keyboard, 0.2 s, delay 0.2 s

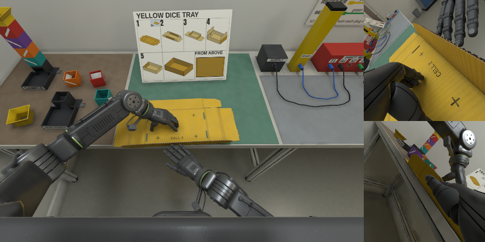R -6 629 197, -27 92 28, -64 -39 66, 24, tips 47 87 63, 22 121 81, 4 126 89, -12 123 80, -34 104 70. L -72 611 351, 2 100 1, -100 2 -3, 81, tips 13 10 103, 18 -89 104, 1 -89 105, -11 -90 102, -24 -88 86. Base. Head 0 57. Camera 1425, 0 84 54, 100 0 0

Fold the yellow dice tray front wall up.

R> ring -1 0 1
